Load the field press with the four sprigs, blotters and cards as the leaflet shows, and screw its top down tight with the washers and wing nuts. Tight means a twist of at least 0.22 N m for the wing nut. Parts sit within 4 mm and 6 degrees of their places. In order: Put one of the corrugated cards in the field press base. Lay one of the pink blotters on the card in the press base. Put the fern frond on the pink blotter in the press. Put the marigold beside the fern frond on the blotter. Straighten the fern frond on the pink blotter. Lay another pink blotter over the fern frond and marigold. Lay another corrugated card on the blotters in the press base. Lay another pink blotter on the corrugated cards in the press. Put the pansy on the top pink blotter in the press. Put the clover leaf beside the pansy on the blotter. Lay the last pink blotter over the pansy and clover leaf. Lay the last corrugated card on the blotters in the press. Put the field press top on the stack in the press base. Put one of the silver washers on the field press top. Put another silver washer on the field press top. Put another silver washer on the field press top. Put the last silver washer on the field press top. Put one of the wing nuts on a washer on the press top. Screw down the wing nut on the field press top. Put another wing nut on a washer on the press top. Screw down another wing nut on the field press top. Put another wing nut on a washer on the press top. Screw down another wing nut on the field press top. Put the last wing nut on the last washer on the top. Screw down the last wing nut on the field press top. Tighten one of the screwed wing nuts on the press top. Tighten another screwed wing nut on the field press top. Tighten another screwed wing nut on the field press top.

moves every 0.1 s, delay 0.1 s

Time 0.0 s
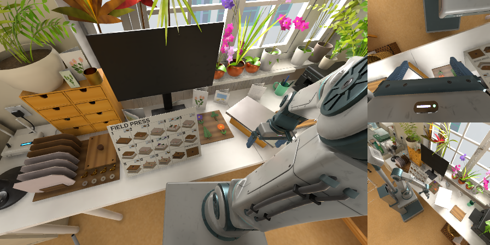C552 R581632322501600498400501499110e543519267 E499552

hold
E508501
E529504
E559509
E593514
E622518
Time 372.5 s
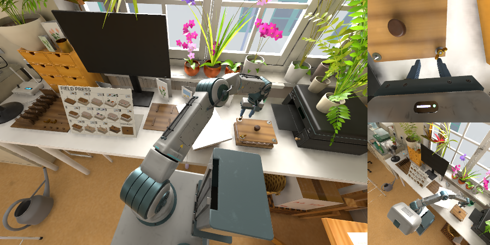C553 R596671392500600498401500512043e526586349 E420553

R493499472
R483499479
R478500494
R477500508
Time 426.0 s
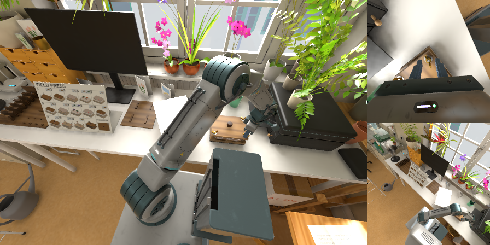C553 R589670358502600500435501424034e527556329 E420553

hold
hold
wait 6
R501506500
R502512500
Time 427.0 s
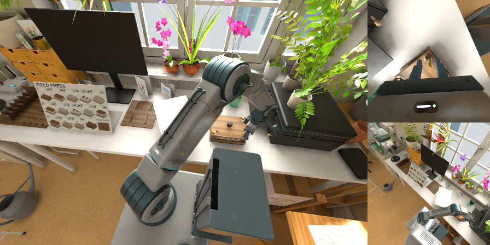C553 R589670358502600500435501424034e527556329 E420553

R502510501
R501503501
hold
R500500500499500500466
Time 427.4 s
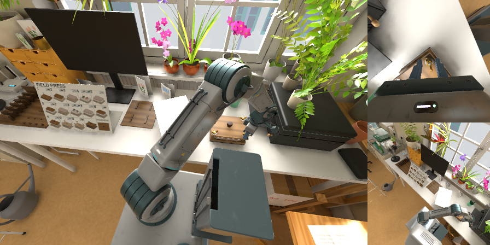C553 R589673358501600500435501424034e528559330 E420553

hold
R500500500500500500500
hold
hold
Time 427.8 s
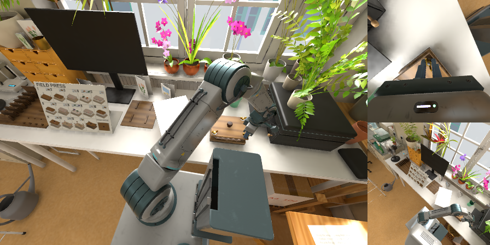C553 R589673358501600499435500424014e528559330 E420553

hold
R500500501500521499500
R500500501500543499500
R501500501500553500500
R501500501500554500500
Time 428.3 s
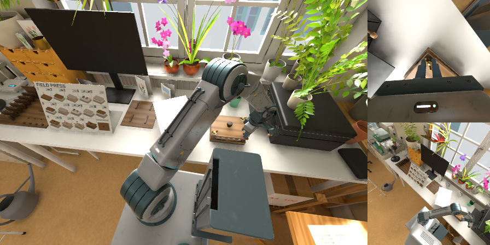C553 R589673358502600498416500445014e526559332 E420553

R502500501500554499500
R502500502500554499500e487508518
R503500502501555499500
R503499501500555499500
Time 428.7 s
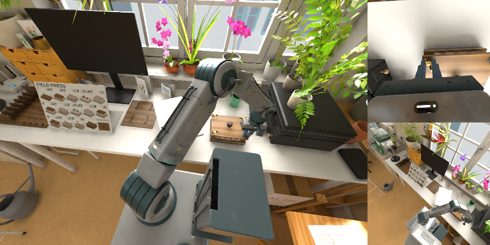C553 R587673358499600498404500527014e521563340 E420553

R504499501500555499500
R504499501500554499500
R505499501500554498500
R505499500500555498500
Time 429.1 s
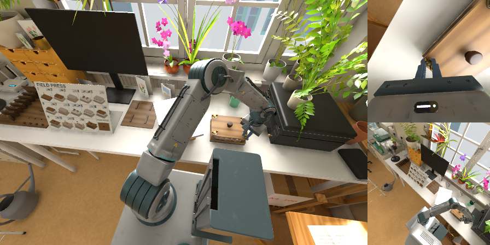C553 R587673359497600498442500581014e518566344 E420553

R505499500500555498500
R505499499500555498500
R505499498499555498500e490515514
R505499498499555499500e490516514
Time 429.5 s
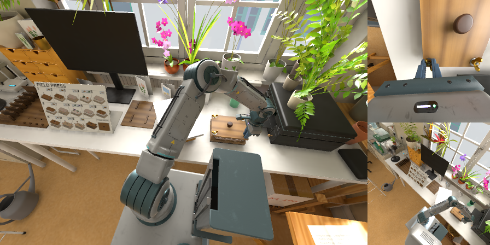C553 R586673360497600500514500599014e514570349 E420553

R505499497499555499500
R505499497499555499500
R505499496499555499500
R504499496499555499500
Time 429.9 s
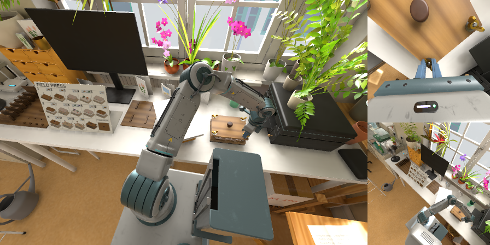C553 R587673361497600502579501561014e511575353 E420553

R504499496498555499500
R503499496498555499500e493516510
R503499496498555499500e493515509
R503499496499555499500e494515508
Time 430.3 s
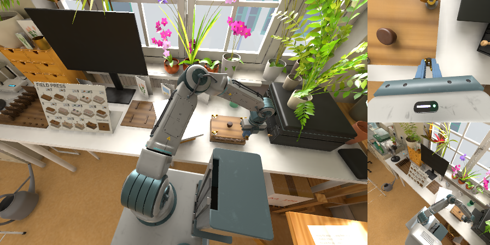C553 R589673361499600503599501490014e508580357 E420553

R502499496499555500500
R501499496499552500500
R501499496499534500500
R502499497499515500500
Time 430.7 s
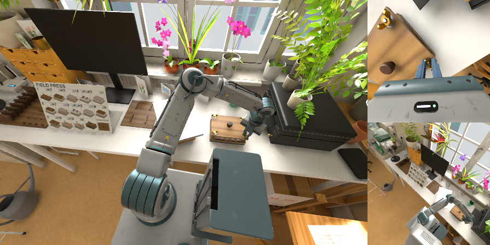C553 R589673360501600503566501425016e506585360 E420553

hold
hold
R502500498499493499500
R502500498499483499518
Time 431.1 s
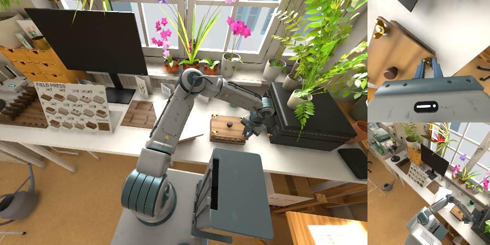C553 R590673360501600502558501419019e506586360 E420553

R502500498500486500500
hold
R501499499500500500500
R500499500
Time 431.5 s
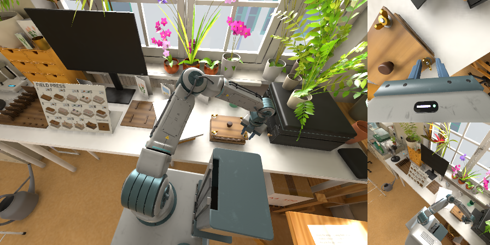C553 R590673360501600502571501430037e506584359 E420553

hold
hold
R499485500
R500472500500496500503e494488498
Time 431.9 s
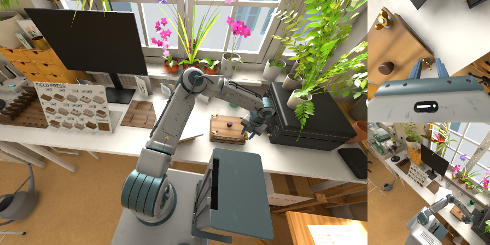C553 R590673360501600502571501430037e506584359 E420553

R501470504500479500500
R501479509500461500495
R502489511500449500500
R502496511500445500500
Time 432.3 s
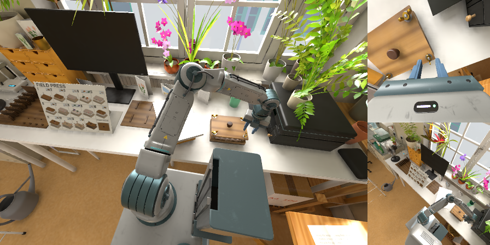C553 R590662363500600502592500461034e505578357 E420553

R502500511500443500500e506493494
R501500512500443500500
R501499512500443500500
R501499512500443500500
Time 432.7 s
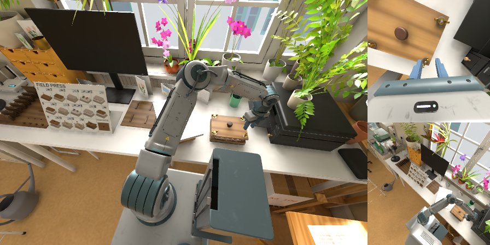C553 R589662368499600502592500540034e508575355 E420553

R501500512500443500500
R501500512500443500500
R502500511500443500500e508496494
R502500511500443500500
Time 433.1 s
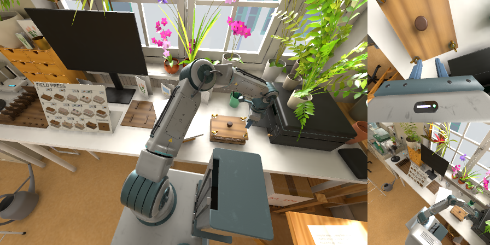C553 R589662373498600500523501597034e512571351 E420553

R501500511500443500500
R501499512500443500500
R501500511500443500500
R502500512500443500500
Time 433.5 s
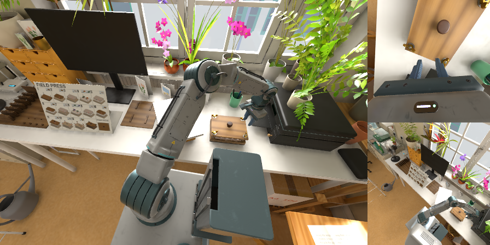C553 R589662376499600498454501589034e515569348 E420553

R502500512500443500500
R501499511500443500500
R501499512500443500500e509501495
R501500512500444500500
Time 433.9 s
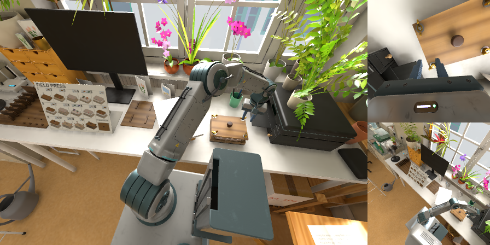C553 R591662380500600498404501526034e519568345 E420553

R501501512500444500500
R502500512500443500500
R503499512500443500500
R503501512500444500500
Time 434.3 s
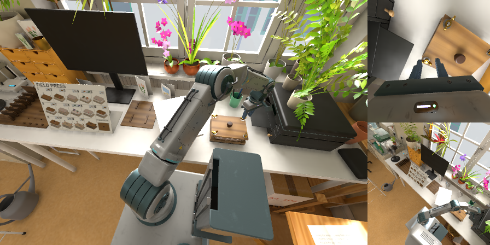C553 R593662385502600498415501448034e524569342 E420553

R502504511500447500500
R501509509500454500500
R500515506501472500500
R500519502501489500500
